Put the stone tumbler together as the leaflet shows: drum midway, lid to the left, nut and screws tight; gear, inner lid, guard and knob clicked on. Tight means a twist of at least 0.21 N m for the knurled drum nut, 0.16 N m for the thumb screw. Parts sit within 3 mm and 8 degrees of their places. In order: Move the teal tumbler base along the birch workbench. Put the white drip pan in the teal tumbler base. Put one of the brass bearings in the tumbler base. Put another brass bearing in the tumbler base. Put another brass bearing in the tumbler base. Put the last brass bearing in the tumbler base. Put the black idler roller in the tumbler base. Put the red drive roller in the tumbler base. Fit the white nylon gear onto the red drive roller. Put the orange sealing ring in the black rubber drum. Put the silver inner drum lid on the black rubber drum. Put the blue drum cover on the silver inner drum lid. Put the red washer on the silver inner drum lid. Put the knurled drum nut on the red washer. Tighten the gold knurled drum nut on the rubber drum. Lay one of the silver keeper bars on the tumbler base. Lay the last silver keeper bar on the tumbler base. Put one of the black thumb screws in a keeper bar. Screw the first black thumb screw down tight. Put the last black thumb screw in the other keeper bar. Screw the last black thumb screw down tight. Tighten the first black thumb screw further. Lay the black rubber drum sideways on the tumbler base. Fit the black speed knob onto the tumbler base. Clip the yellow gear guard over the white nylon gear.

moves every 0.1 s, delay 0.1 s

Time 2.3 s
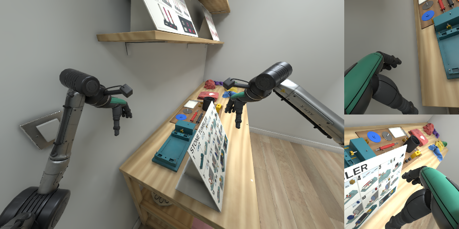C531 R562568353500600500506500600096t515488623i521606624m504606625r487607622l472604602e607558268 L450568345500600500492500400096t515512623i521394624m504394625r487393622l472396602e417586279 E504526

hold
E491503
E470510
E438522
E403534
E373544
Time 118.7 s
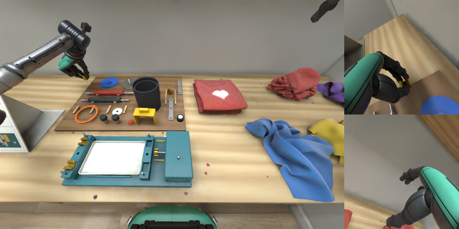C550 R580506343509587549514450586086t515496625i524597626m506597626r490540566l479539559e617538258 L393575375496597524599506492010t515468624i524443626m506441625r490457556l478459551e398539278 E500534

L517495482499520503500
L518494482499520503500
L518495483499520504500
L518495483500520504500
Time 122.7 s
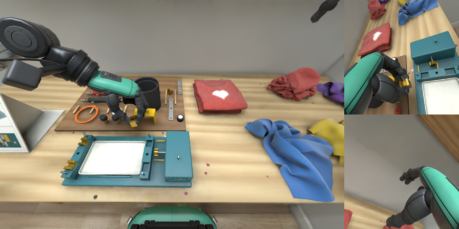C550 R580506343509587549514450586086t515496625i524597626m506597626r490540566l479539559e617538258 L475564297505598482403500475010t514467624i524443626m506441625r490457556l478459551e381536259 E500534

L519505482495516500500
L515511487496512500500
L508515493498507500500
L503514497
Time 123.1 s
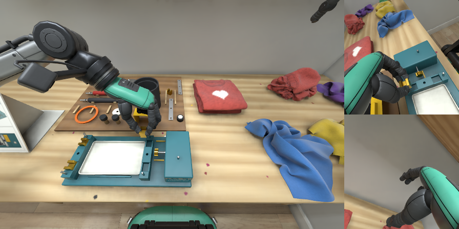C550 R580507343509587549514450586086t515496625i524597626m506597626r490540566l479539559e617538258 L482566291500597476400499496010t514467624i524443626m506441625r490457556l478459551e386538265 E500534

L500509499
L500503499500500499500
L500500500
hold
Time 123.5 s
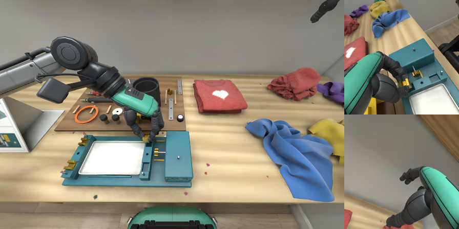C550 R580506343509587549514450586086t515496625i524597626m506597626r490540566l479539559e617538258 L482570290501597476400500497010t514467624i524443626m506441625r490457556l478459551e386539265 E500534

hold
L500505498506499500500
L500510497511499500500
L500513495513499500500
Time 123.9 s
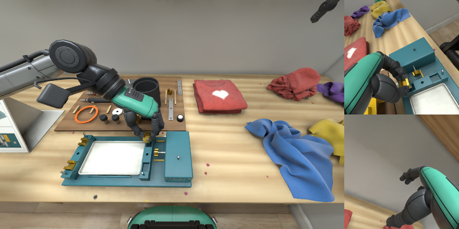C550 R580507343509587549514450586086t515496625i524597626m506597626r490540566l479539559e617538258 L482571290501598481400500496010t514467624i524443626m506441625r490457556l478459551e385539264 E500534

L500513496512499500500
L500510497508499500500
L500505497
L500502498498499501500t503488497i498507498
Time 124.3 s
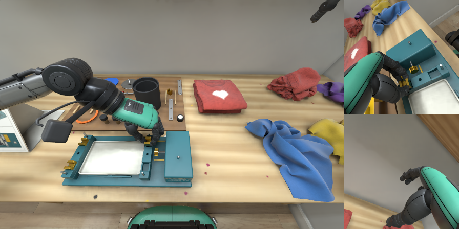C550 R580506343509587549514450586086t515496625i524597626m506597626r490540566l479539559e617538258 L482576289501600494400501495010t514467624i524443626m506441625r490457556l478459551e382540259 E500534

L501500500493499503500
L501500503488500506500
L502501504486500509500
L503502504490499511500
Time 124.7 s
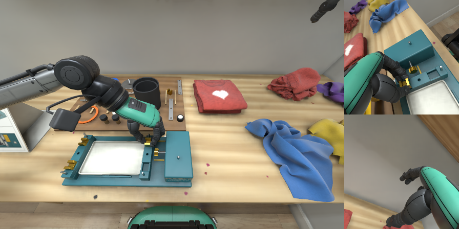C550 R580506343509587549514450586086t515496625i524597626m506597626r490540566l479539559e617538258 L483576290494598481400492495010t515467624i524443626m506441625r490457556l478459551e386540265 E500534

L504502502495499510500e515494519
L503501501498500504500
L501500500500500498500
L498499500500500490500
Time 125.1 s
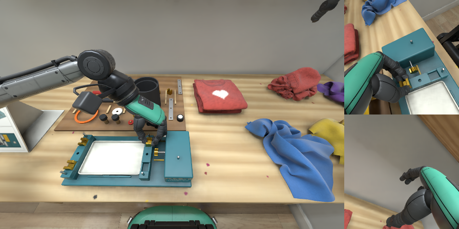C550 R580506342509587549514450586086t515496625i524597626m506597626r490540566l479539559e617538258 L483577290487596476401485495010t515468625i524443626m506442625r490457556l478459551e389539270 E500534

L495500500500500485500
L495501500500500487500
L497503500
L499504500
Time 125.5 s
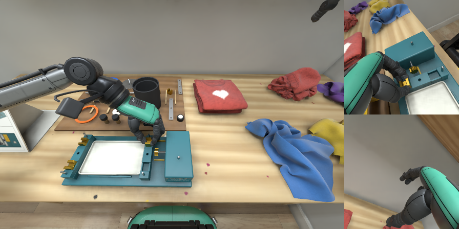C550 R580506342509587549514450586086t515496625i524597626m506597626r490540566l479539559e617538259 L483577290502597476400500495010t515468625i524443626m506442625r490457556l478459551e385541263 E500534

L500505500t501487496m500503498
L500504500500500501500
hold
hold
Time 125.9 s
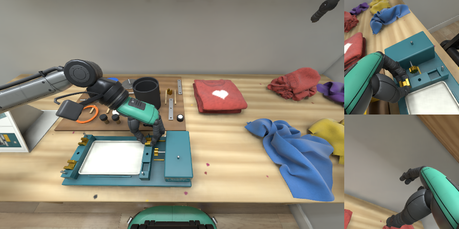C550 R580506343509587549514450586086t515496625i524597626m506597626r490540566l479539559e617538259 L483578290502597476400501495010t515468625i524444626m506442624r490457556l478459551e385542263 E500534

hold
L500500500m500502501
L500496500
L500491500
L500486500
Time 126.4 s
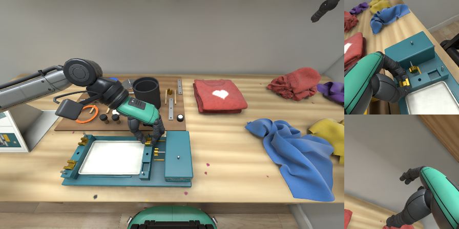C550 R580506342509587549514450586086t515496625i524597626m506597626r490540566l479539559e617538258 L482577290501597476400500495010t514467624i524443626m507441626r490457556l478459551e385541263 E500534

L500483499m500504498
L500484499
L500487500
L500490500
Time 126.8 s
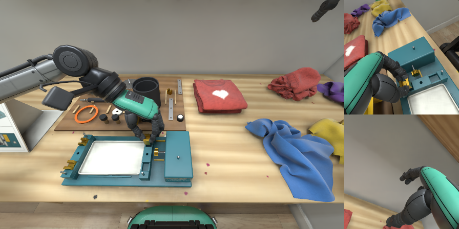C550 R580506342509587549514450586086t515496625i524597626m506597626r490540566l479539559e617538259 L482571290501597476400500495010t514467624i524443626m507441625r490457556l478459551e385540264 E500534

L500494500
hold
hold
hold
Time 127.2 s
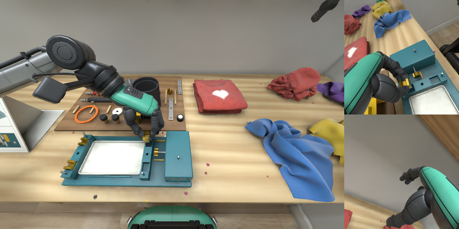C550 R580506342509587549514450586086t515496625i524597626m506597626r490540566l479539559e617538258 L483569290501597476400500495010t514467624i524443626m507441625r490457556l478459551e385539264 E500534

L500505499505500500500
L499511497510499499500
L499515495512499499500
L499515496512499499500
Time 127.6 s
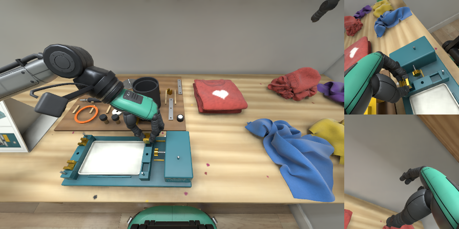C550 R580506342509587549514450586086t515496625i524597626m506597626r490540566l479539559e617538258 L482573290502599487400501494010t514467624i524443626m507441625r490457556l478459551e383540261 E500534

L500511497508499500500
L500506497
L500502498498500501500
L500501500494500503500e503497507
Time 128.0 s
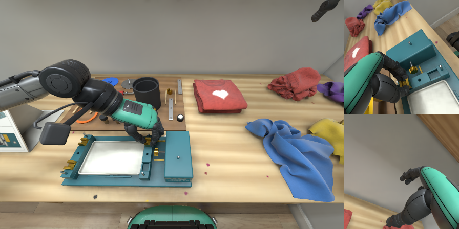C550 R580506342509587549514450586086t515496625i524597626m506597626r490540566l479539559e617538258 L482576289502600493400502493010t514467624i524443626m507441625r490457556l478459551e381540259 E500534

L501500502489500506500
L502500504486499508500
L503501504489499510500
L504502502494499510500
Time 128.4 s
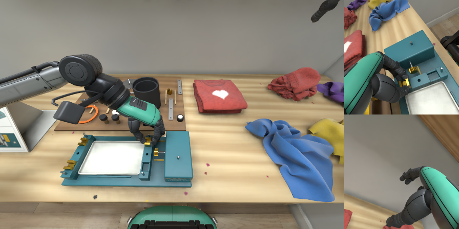C550 R580506342509587549514450586086t515496625i524597626m506597626r490540566l479539559e617538258 L483576290492597477401490493010t514467624i524443626m507441625r490457556l478459551e387540266 E500534

L503501501
L502500500500500499500
L498500500500500490500
L495501499500500485500
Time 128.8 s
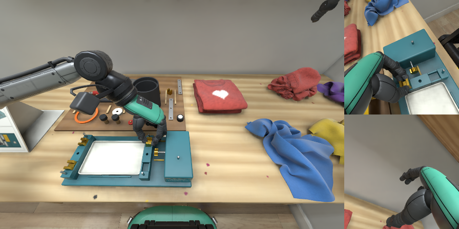C550 R580506343509587549514450586086t515496625i524597626m506597626r490540566l479539559e617538258 L483577290490596475401487493010t514467624i524443626m507441625r490457556l478459551e389539269 E500534

L495502500500500487500
L497503500500500493500t503487496
L499503500
L500503500500500501500
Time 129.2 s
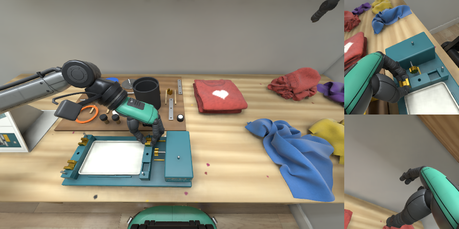C550 R580506343509587549514450586086t515496625i524597626m506597626r490540566l479539559e617538258 L482578290504597475400502492010t514467624i524443626m507441625r490457556l478459551e384542261 E500534

hold
L500502500
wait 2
L500498500
L500495500
